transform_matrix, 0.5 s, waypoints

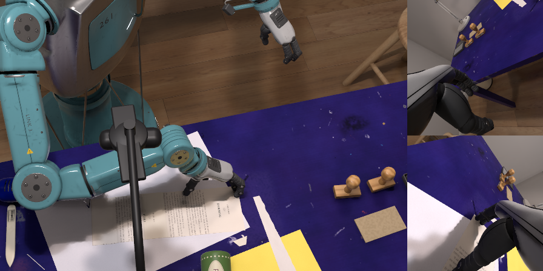R 529 -186 768, 4 -18 -98, 81 59 -7, 96, tips 15 -12 123, 21 106 124, 4 106 125. L 490 212 838, 4 14 -99, -97 26 0, 60, tips 15 -10 124, 21 -84 126, 4 -85 125. Camera 720 -727 2065, -19 45 -88, 87 50 7
right matrix: -0.590 0.806 0.044 0.529 0.789 0.587 -0.180 -0.186 -0.171 -0.071 -0.983 0.768; gripper: 0.096; thumb: 0.015 -0.012 0.123; index: 0.021 0.106 0.124; middle: 0.004 0.106 0.125
left matrix: -0.255 -0.966 0.037 0.490 -0.956 0.257 0.139 0.212 -0.143 0.000 -0.990 0.838; gripper: 0.060; thumb: 0.015 -0.010 0.124; index: 0.021 -0.084 0.126; middle: 0.004 -0.085 0.125

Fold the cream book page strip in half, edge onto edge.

right matrix: -0.590 0.806 0.046 0.532 0.789 0.588 -0.179 -0.183 -0.171 -0.070 -0.983 0.764
left thumb: 0.016 -0.009 0.124; index: 0.021 -0.083 0.126; middle: 0.004 -0.084 0.125
